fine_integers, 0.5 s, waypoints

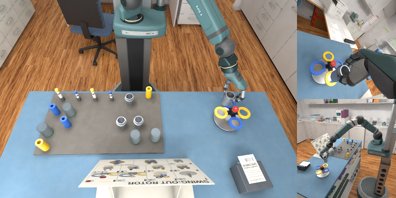R 568 471 212, 3 0 -100, 73 68 2, 34, tips 16 22 124, 22 71 125, 4 72 125. Base. Camera 1039 51 862, -56 5 -83, 2 100 4
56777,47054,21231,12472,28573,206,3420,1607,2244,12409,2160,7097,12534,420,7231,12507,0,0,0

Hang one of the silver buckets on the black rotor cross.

58227,57678,19911,11054,29068,383,1935,1605,3744,12109,2097,6063,12316,432,6828,12405,0,1,2
